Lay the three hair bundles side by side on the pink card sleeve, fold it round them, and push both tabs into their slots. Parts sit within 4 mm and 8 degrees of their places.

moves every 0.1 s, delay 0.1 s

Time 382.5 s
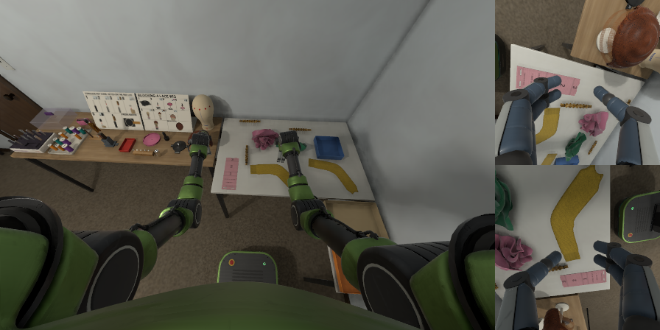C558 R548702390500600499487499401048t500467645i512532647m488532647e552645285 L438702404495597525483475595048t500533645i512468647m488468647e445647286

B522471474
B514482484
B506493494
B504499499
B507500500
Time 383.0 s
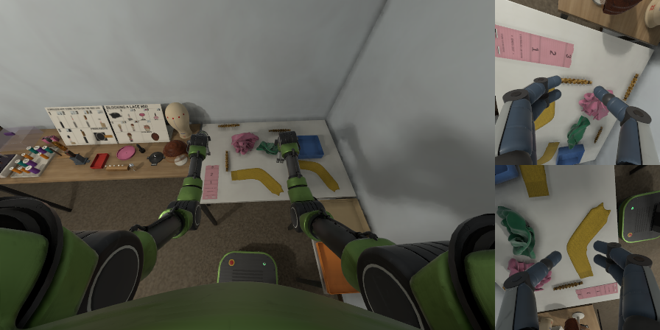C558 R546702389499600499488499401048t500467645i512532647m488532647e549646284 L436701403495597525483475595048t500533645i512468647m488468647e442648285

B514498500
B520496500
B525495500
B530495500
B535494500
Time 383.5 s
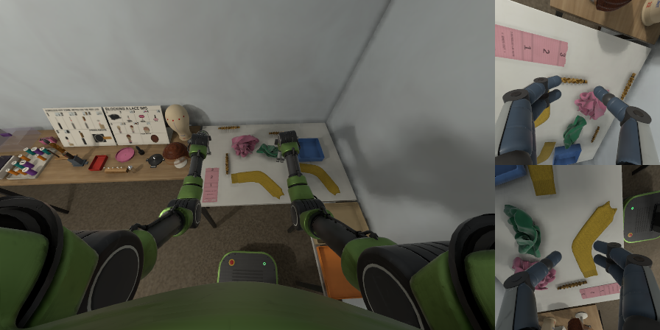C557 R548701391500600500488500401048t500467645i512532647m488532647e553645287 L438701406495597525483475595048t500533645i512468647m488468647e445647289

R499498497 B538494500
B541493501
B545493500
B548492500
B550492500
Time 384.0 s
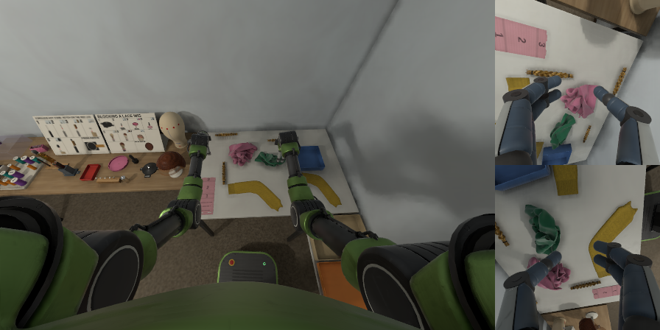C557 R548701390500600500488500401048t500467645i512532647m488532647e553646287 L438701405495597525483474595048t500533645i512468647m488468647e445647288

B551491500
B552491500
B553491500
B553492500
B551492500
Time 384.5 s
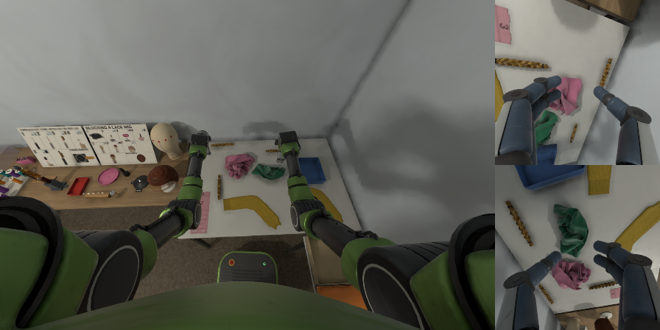C558 R548701390500600499488499401048t500467645i512532647m488532647e552646286 L438701404495597525483475595048t500533645i512468647m488468647e444647287

B550492500
R500499498 B548492500
B545492500
B542492500
B539493500
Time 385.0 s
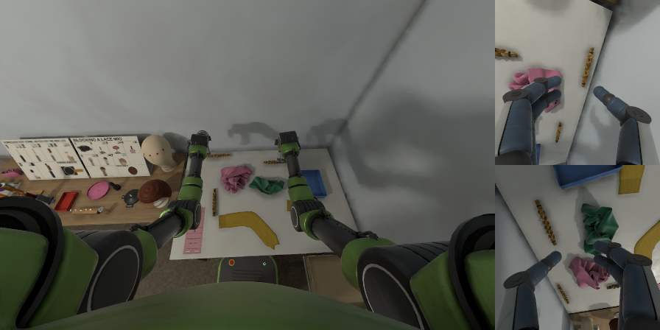C558 R548702389500600499488499401048t500467645i512532647m488532647e552646285 L438702404495597525483475595048t500533645i512468647m488468647e445647286

B535494500
B530495500
B525496500
B521497500
B515498500
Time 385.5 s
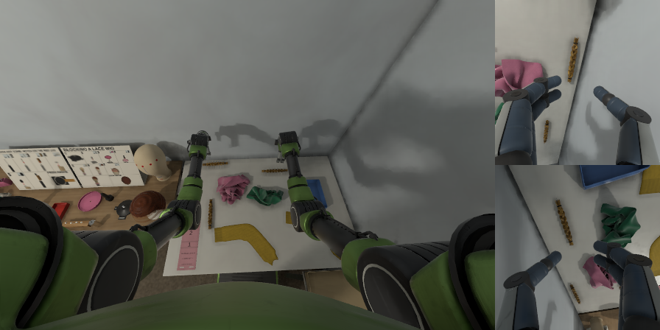C558 R548702389500600499488499401048t500467645i512532647m488532647e552646284 L438702404495597525483475595048t500533645i512468647m488468647e444648285

B509498500
B504499500
hold
hold
hold
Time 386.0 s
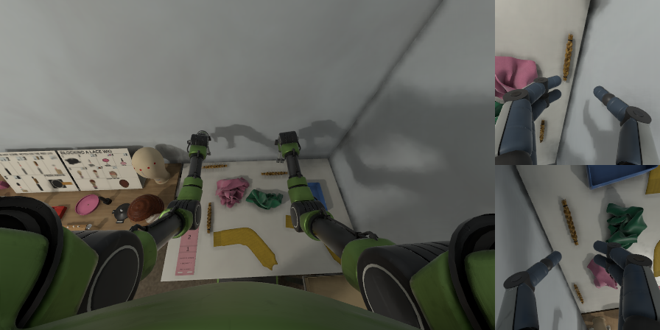C558 R548701389500600499488499401048t500467645i512532647m488532647e552646285 L438701404495597525483475595048t500533645i512468647m488468647e444648286

hold
hold
hold
hold
hold
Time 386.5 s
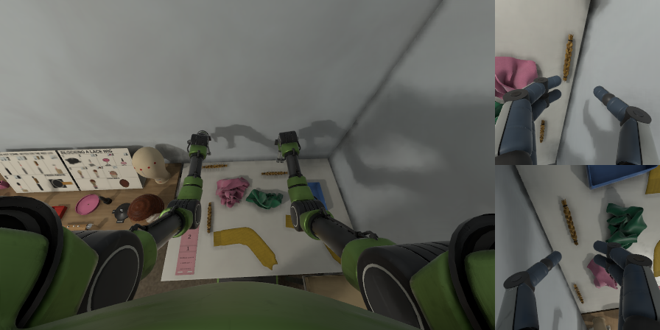C558 R548702390500600499488499401048t500467645i512532647m488532647e552646285 L438702404495597525483475595048t500533645i512468647m488468647e445647287

hold
hold
hold
hold
R500500499 L500500499
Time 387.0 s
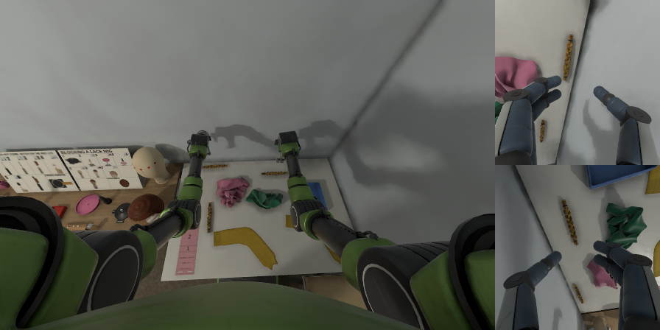C558 R548701390500600500488500401048t500467645i512532647m488532647e552646286 L438701405495597525483475595048t500533645i512468647m488468647e445647287

R500504499e500504502 L500504499e500504502
R500510498e500510502 L500510498e500510502
R500518498e500518502 L500517498e500518502
R500524499e500522502 L500523499e500522503
R500530499e500524503 L500530499e500524503
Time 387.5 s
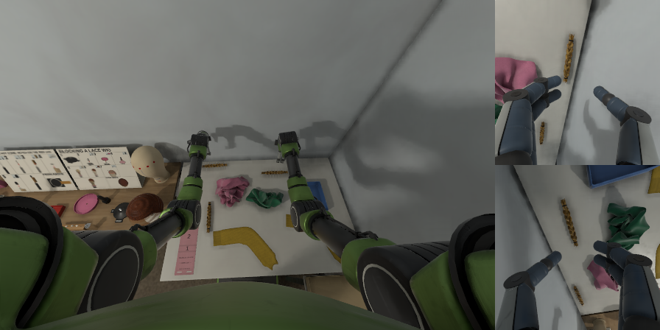C558 R548702390500600500488500401048t500467645i512532647m488532647e552645286 L438702405495597525483475595048t500533645i512468647m488468647e445646287

R501530499e500524503 L500530499e500524503
R501528499e500524502 L500528499e500524503
R501526499e500524502 L501526499e500524503
R500524498e500525502 L501524499e500525502
R500524498e500525502 L501524499e500525502
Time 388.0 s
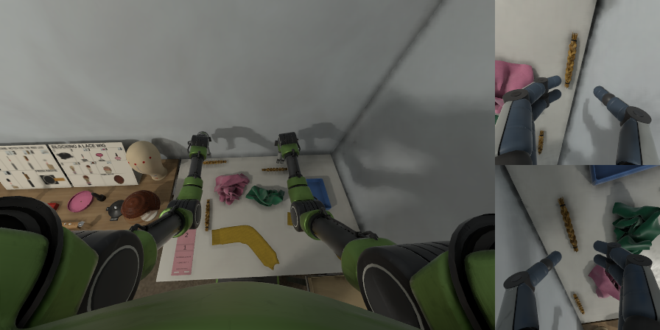C558 R548703390500600500488499401048t500467645i512532647m488532647e552645286 L438703404495597525483475595048t500533645i512468647m488468647e445646287

R500525499e500525502 L500525499e500525502
R500526499e500525503 L500526499e500525502
R500526499e500525503 L500526499e500525502
R500526499e500525502 L500525499e500525502
R500525499e500525502 L500525499e500525502
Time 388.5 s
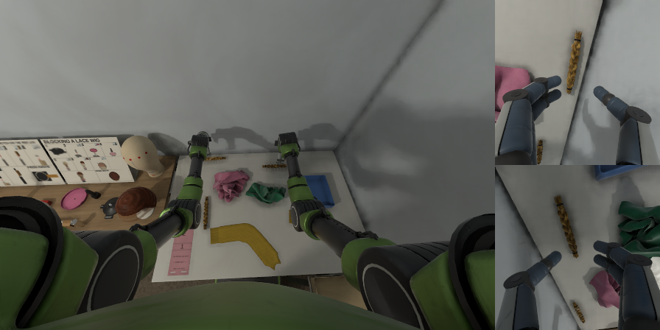C558 R548703390500600499488499401048t500467645i512532647m488532647e552645286 L438703405495597525483475595048t500533645i512468647m488468647e445646287

R500525499e500525502 L500525498e500525502
R500525499e500525502 L500525498e500525502
R500525499e500525502 L500524499e500525502
R500525499e500525502 L500525499e500525502
R500522499e500525502 L500522499e500525502
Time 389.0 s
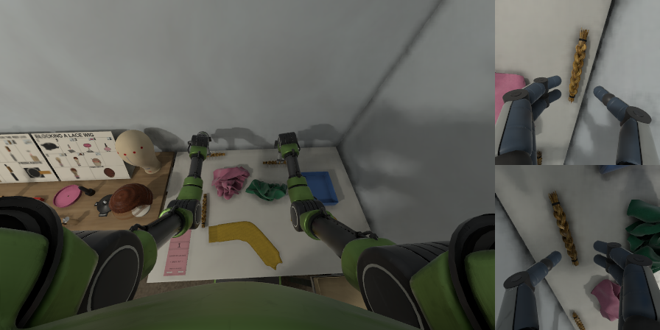C558 R548703390500600500488500401048t500467645i512532647m488532647e552645286 L438703405495597525483475595048t500533645i512468647m488468647e445646287

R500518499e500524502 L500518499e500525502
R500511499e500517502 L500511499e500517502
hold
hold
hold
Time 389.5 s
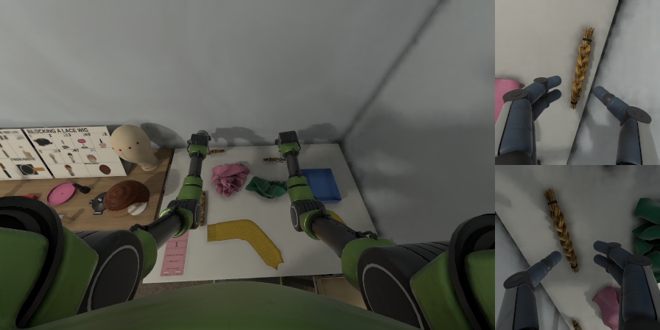C558 R548701390500600500488499401048t500467645i512532647m488532647e552646286 L438701404495597525483475595048t500533645i512468647m488468647e445647287

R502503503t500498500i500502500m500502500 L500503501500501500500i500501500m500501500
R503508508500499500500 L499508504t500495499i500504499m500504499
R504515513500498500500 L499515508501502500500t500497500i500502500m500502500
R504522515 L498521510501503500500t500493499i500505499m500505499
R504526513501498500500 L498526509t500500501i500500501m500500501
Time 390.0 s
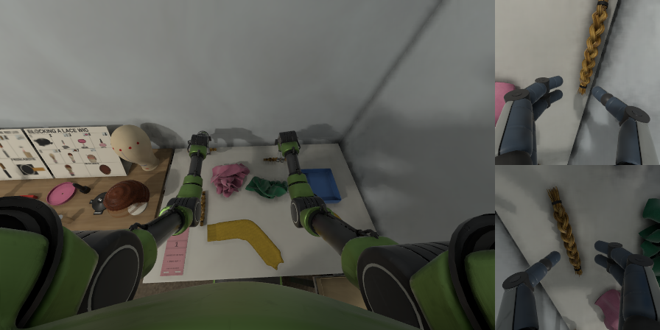C558 R549705393500600499489499401051t500465645i512533647m488533647e552644289 L437705407496597525485474595043t500530645i512470646m488470646e444646289

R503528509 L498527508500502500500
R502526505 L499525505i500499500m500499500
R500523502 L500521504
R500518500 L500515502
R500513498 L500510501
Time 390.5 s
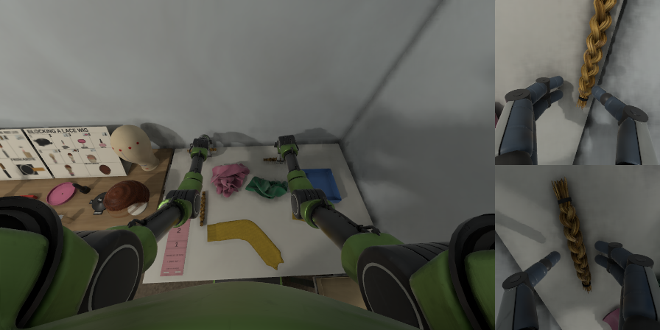C558 R550716396500600500490500400051t500465645i512533647m488533647e553640294 L437716410496597525487475596042t500530646i512471646m488471646e444643294

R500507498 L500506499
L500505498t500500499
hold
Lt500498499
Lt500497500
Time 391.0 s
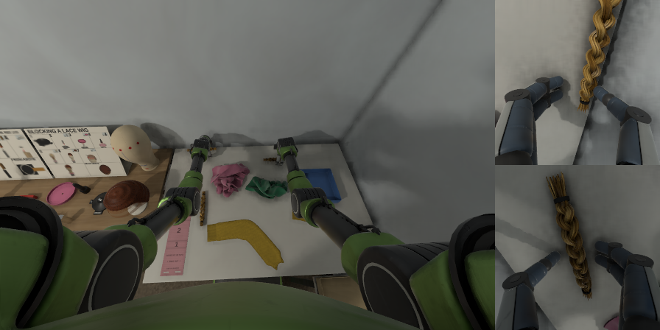C558 R549719396500600500490500400051t500465645i512533647m488533647e552640295 L437717411496596526487473595045t500533645i512471646m488471646e444642297

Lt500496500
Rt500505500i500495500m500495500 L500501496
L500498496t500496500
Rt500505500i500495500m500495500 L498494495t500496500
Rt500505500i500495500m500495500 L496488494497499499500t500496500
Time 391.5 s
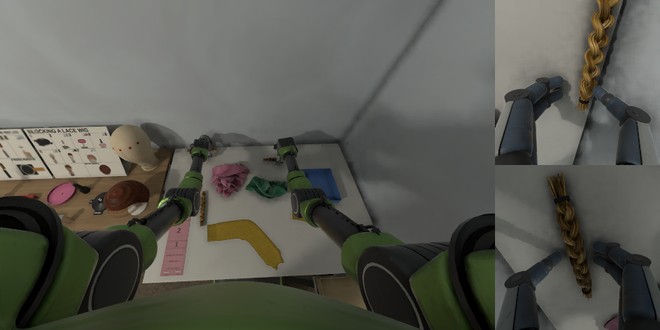C558 R549719396500600500490500400044t500469645i512530647m488530647e552640295 L437716411496596526487473596043t500531645i512471646m488471646e444642296

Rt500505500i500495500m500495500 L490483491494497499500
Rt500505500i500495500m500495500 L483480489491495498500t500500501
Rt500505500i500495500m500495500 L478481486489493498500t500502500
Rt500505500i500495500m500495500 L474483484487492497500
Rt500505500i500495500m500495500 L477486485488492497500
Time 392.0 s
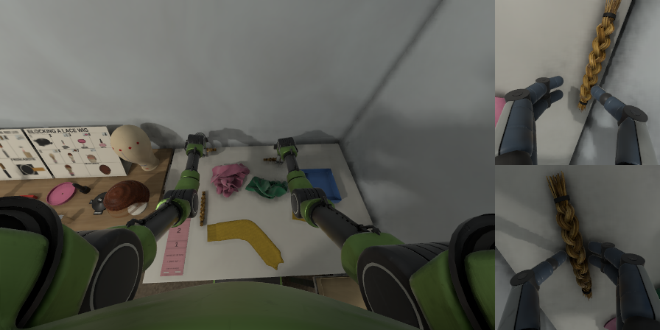C558 R549719396500600500490500400030t500476645i512523647m488523647e552640295 L431710406497599516481484597041t500529646i512471646m488471646e442643295

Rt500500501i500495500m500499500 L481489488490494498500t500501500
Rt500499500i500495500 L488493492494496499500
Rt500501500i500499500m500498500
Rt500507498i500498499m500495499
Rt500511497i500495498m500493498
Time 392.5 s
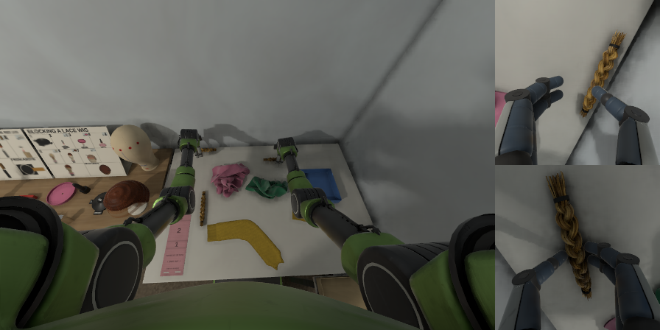C558 R550719396500600500490500400026t500477646i512519647m488522647e553640295 L425707402499600505474495596042t500530645i512471646m488471646e439641297

Rt500513495i500492497m500491497
Rt500511496m500490497
Rt500511496i500491497 Lt500504500i500495500m500495500
Lt500513500i500487500m500487500
L501501500t500521500i500479500m500479500
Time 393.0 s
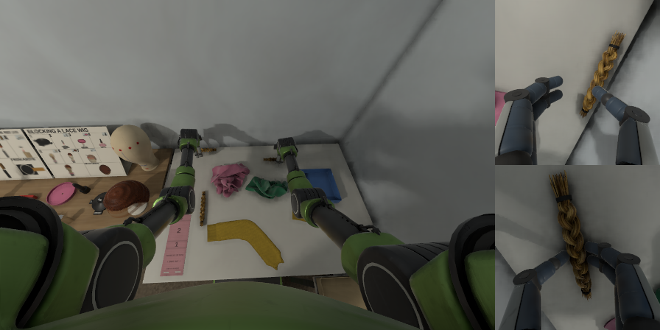C558 R550719396500600500490500400023t500480645i512519647m488521647e553640295 L424707402499600505473495596047t500532645i512469646m488469646e439641297

L501502502t500525500i500475500m500475500
L502504503499500500500t500522500i500477500m500477500
L502507504
L503510503
L502514502
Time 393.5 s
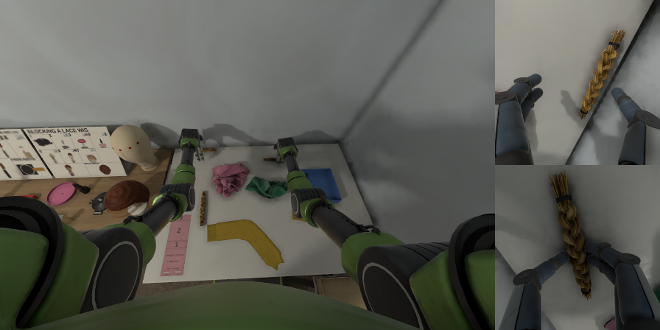C558 R550719396500600500490500400023t500480645i512519647m488521647e553640295 L425709404499600504473496596107t500562646i512438647m488438647e439639299

L501516501
L501517500
L501516499
L501513499
L500509499
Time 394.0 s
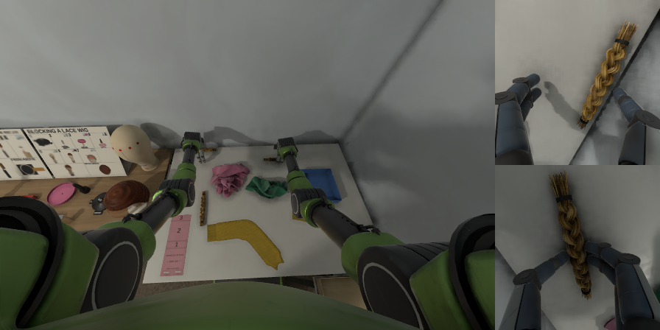C558 R550719396500600500490500400023t500480645i512519647m488521647e553640295 L425716405499600504473496596109t500563646i512437647m488437647e439637302

hold
L500501499
hold
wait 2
Lt500496500i500505500m500505500
hold
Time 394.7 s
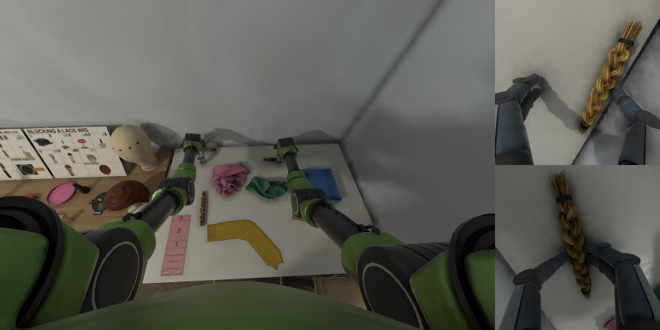C558 R550719396500600500490500400023t500480645i512519647m488521647e553640295 L425718405499600504473496596109t500563646i512437647m488437647e439636303

Lt500496500i500505500m500505500
Lt500496500i500505500m500505500
Lt500496500i500505500m500505500
Lt500496500i500505500m500505500
Lt500496500i500505500m500505500
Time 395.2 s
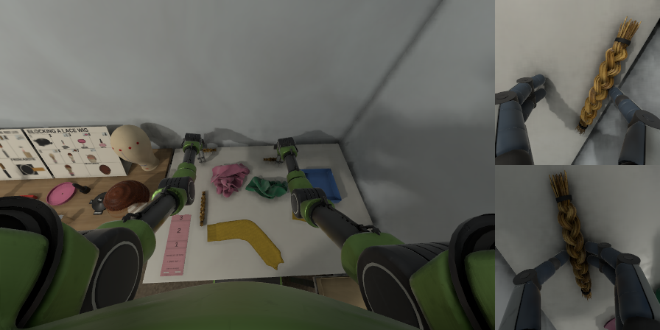C558 R550719396500600500490500400023t500480645i512519647m488521647e553640295 L425718405499600504473496596095t500557646i512445647m488445647e439636303

Lt500496500i500505500m500505500
Lt500496500i500505500m500505500
Lt500496500i500505500m500505500
Lt500496500i500505500m500505500
Lt500495500i500505500m500505500
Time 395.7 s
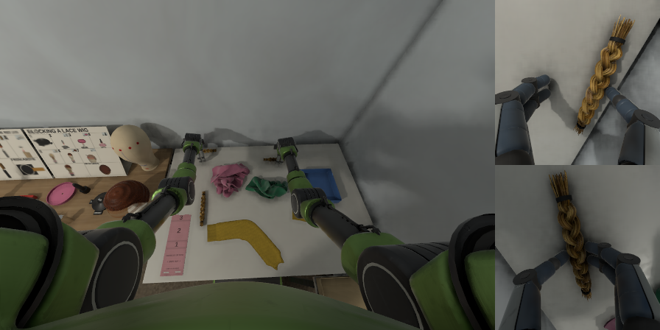C558 R550719396500600500490500400023t500480645i512519647m488521647e553640295 L425718405499600504473496596082t500552646i512453647m488453647e439636303

Lt500495500i500505500m500505500
Rt500510497m500489496 Lt500495500i500505500m500505500
Lt500495500i500505500m500505500
Lt500495500i500505500m500505500
Lt500495500i500505500m500505500
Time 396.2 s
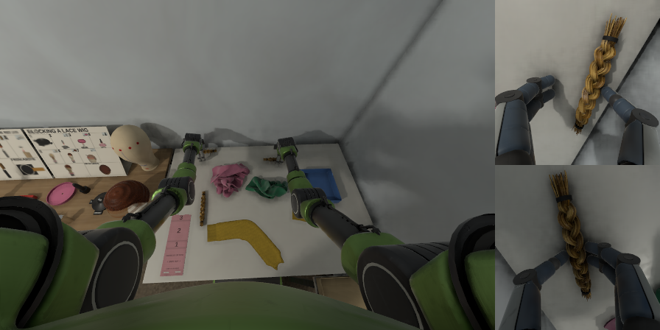C558 R550719396500600500490500400023t500479645i512519647m488521647e553640295 L425718405499600504473496596068t500545646i512460647m488460647e439636303

Lt500495500i500505500m500505500
Lt500495500i500505500m500505500
Lt500495500i500505500m500505500
Lt500495500i500505500m500505500
Lt500495500i500505500m500505500
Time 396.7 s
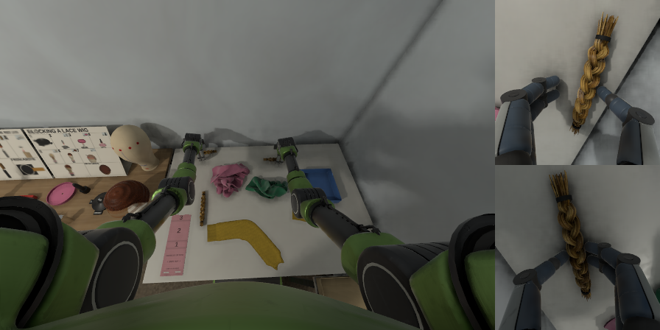C558 R550719396500600500490500400023t500479645i512519647m488521647e553640295 L425718405499600504473496596054t500538646i512466647m488466647e439636303

Lt500495500i500505500m500505500
Lt500495500i500505500m500505500
Lt500495500i500505500m500505500
Lt500494500i500505500m500505500
Lt500494500i500505500m500505500
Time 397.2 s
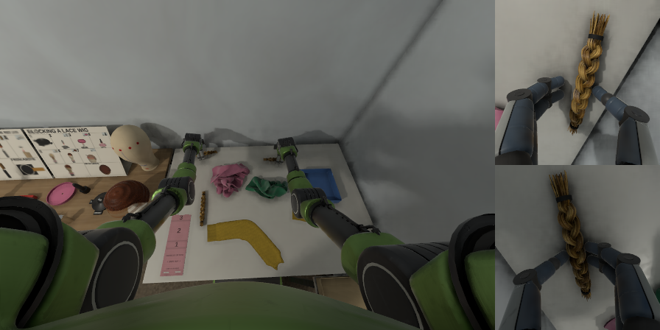C558 R550719396500600500490500400023t500479645i512519647m488521647e553640295 L425718405499600504473496596040t500531646i512474647m488474647e439636303

Lt500494500i500505500m500505500
Lt500494500i500505500m500505500
Lt500494500i500505500m500505500
Lt500494500i500505500m500505500
Lt500499500i500505500m500501500
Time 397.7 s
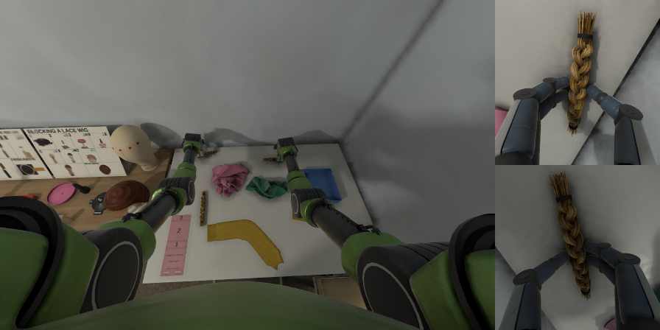C558 R550719396500600500490500400023t500479645i512519647m488521647e553640295 L425718405499600504473496596025t500523646i512480647m488480647e439636303

Lt500495498i500503499m500503499
L500500498t500491497i500506498m500506498
Lt500487495i500508497m500509497
hold
Li500509497m500510497
hold
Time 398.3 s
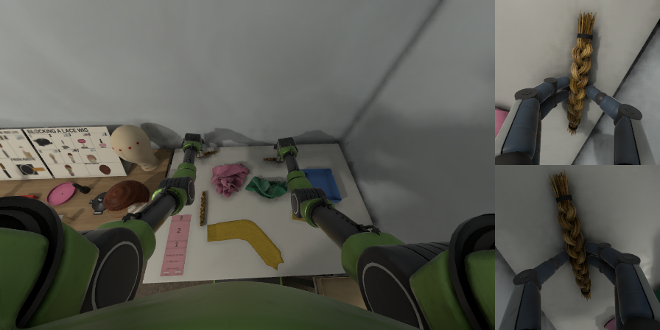C558 R549719396500600500490500400023t500479645i512519647m488521647e552640295 L425718405499600504473496596023t500521645i512481647m488480647e439636303

Lt500489497
hold
hold
hold
L500500499
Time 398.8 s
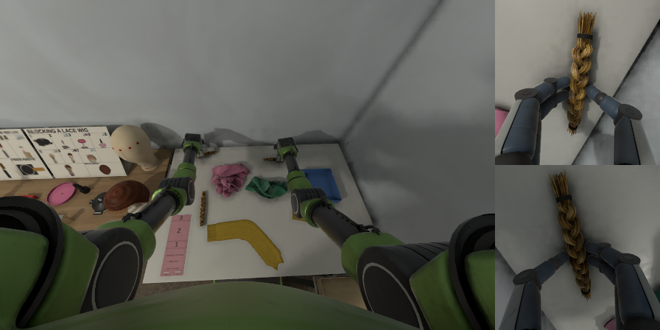C558 R549719396500600500490500400023t500479645i512519647m488521647e552640295 L425718405499600504473496596023t500521645i512481647m488481647e439636303

R501498499t500510497i500490496m500490497 L500499499
R501495499 L500495498
R501490499 L501489498
R499480496 L503478496
R498470491 L506468492
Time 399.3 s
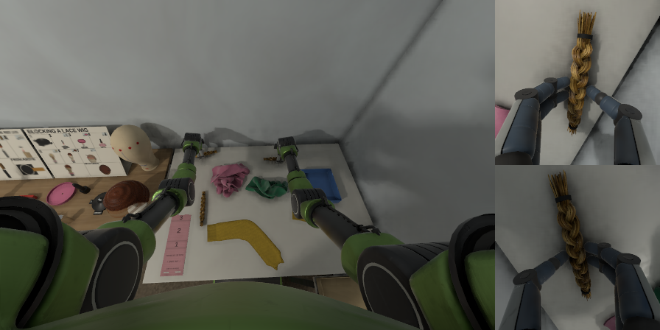C558 R550717396500600500490500400023t500479645i512518646m488521647e553640294 L425716404499600504473496596023t500521645i512481647m488481647e439636302

R495460483 L511458484
R493454475500501500500 L517453476
R490455464500503500500 L526454467500502500500
R488461454499507500500 L532460458499504500500
R484472444499512500500 L538471451498506500500
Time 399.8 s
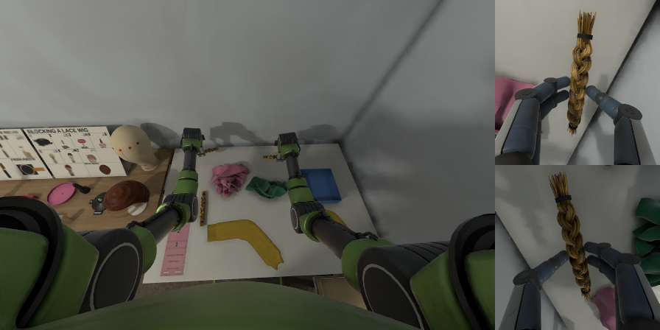C558 R547700387500600501488501401023t500479645i512518646m488521647e552647284 L432699396499600504474495597023t500521645i512481647m488481647e442645291

R481482437499517500500 L542482446498508500500
R480491432499520500500 L545491443498510500500
R480496430499522500500 L546495441498511500500
R479498429499522500500 L546497440497511499500
R478499430499521500500 L546498439497511499500
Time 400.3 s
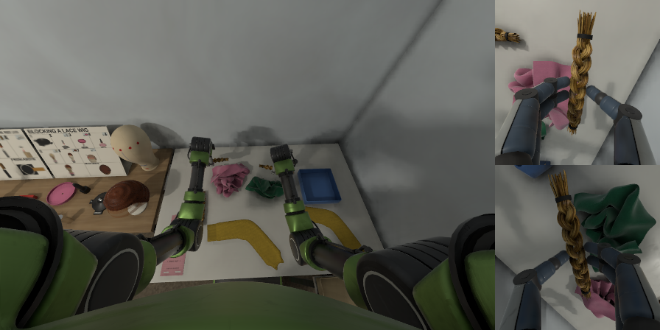C558 R539694360500600500463500407023t500479645i512518646m488521647e551655263 L450693373499600503487497599023t500521645i512481647m488481647e447654272

R480500435499516500500 L546498439497511499500
R483500442499511500500 L545497440498511500500
R487500455499506500500 L543498444498509500500
R491500468 L539499449498506499500
R495500482 L530500460499504499500
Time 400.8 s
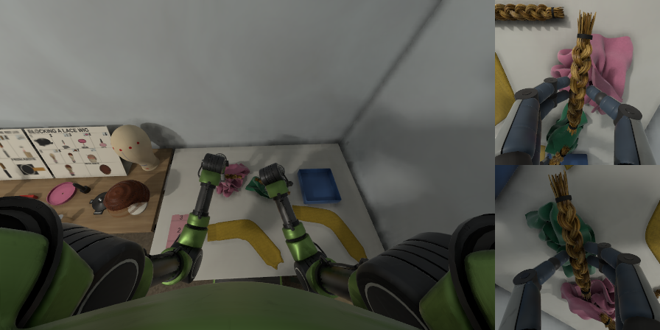C557 R531694336500600500447500415023t500479645i512518646m488521647e553658245 L469692349499600500502500600023t500521645i512481647m488481647e448658252

L521500472
R499500497 L512500484
hold
L502499497
hold
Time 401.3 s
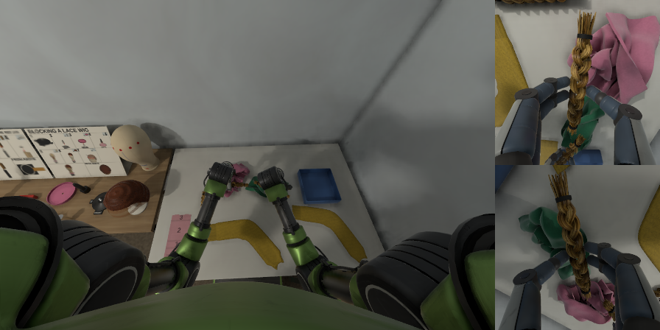C558 R530694333500600500446500416023t500479645i512518646m488521647e554659242 L476692340500600500504500600023t500521645i512481647m488481647e446659244

hold
hold
B497502504
B487507514
B474513529
B462519542
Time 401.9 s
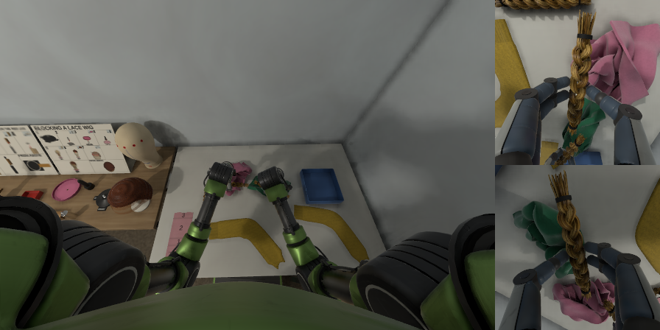C558 R530694332499600499446499416023t500479645i512518646m488521647e554658240 L475692338500600499504501600023t500521645i512481647m488481647e445658244

B453523551
B448525556
B449525556
B454522551
B463518541
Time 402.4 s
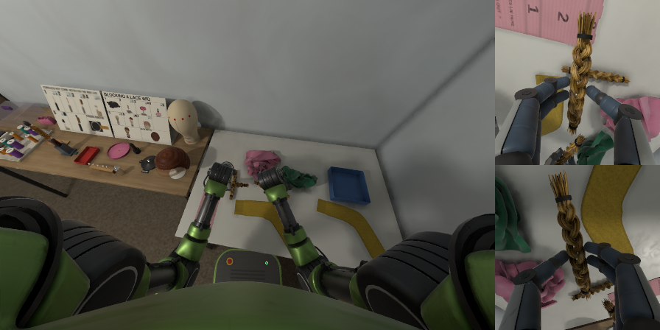C557 R531693334500600500446500416023t500479645i512518646m488521647e558659244 L477691340500600500504500600023t500521645i512481647m488481647e449659249

B475512529
B488506514
B496507506
B497516508
B493530516
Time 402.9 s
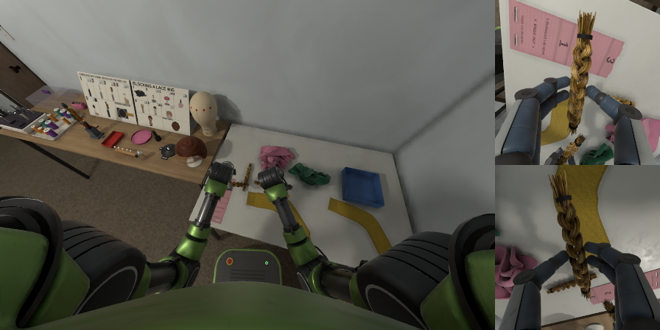C557 R530694334500600500446499416023t500479645i512518646m488521647e554659242 L476691340500600500504500600023t500521645i512481647m488481647e445659245

B489542523
B486552528
B484557531
B483558532
B484556531
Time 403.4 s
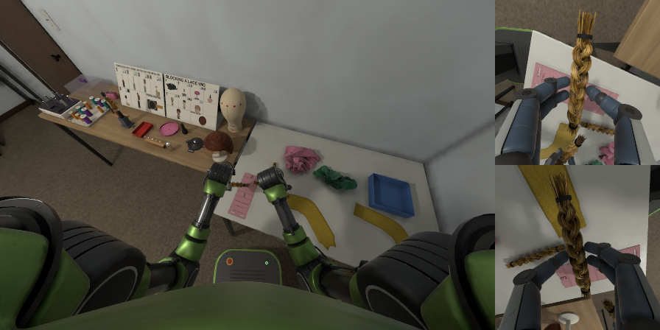C558 R531694333500600500446500416023t500479645i512518646m488521647e559659242 L476692340500600500504500600023t500521645i512481647m488481647e450659245

B486551528
B488542524
B491531518
Ri500491497 Lt500490497i500510496 B495518511
R504500499
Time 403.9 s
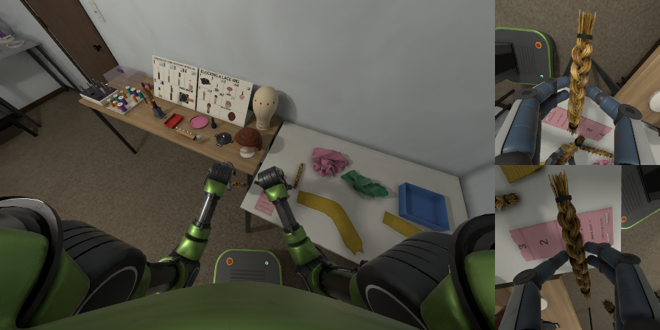C557 R532694334500600500446500416023t500479645i512518646m488521647e558659242 L477692340501600500504500600023t500521645i512481647m488481647e449659245

hold
hold
hold
hold
hold
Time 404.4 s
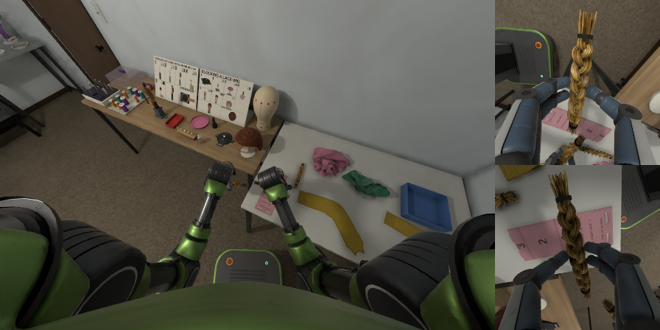C558 R530694333500600499446499416023t500479645i512518646m488521647e553659242 L476692340500600499504501600023t500521645i512481646m488481647e445659244

hold
hold
hold
R501504499
R501510498
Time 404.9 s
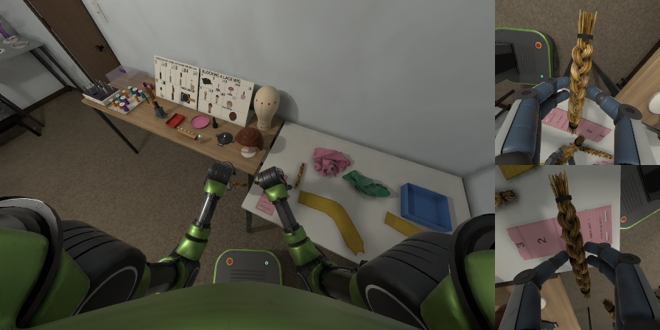C558 R530694333500600499446499416023t500479645i512518646m488521647e554659242 L476692340500600499504501600023t500521645i512481646m488481647e446659244

R501519498
R502527498
R502534499
R503537499
R502536498
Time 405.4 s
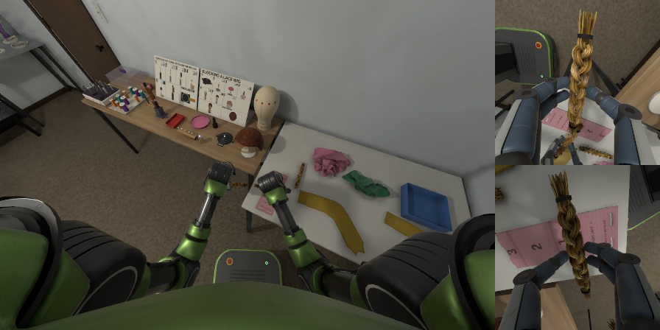C558 R531704333500600499446499416023t500479645i512518646m488521647e555659240 L476692340500600500504500600023t500521645i512481646m488481647e446659244

R501532498
R500526498501499500500
R500520499
R500514499
R500509499
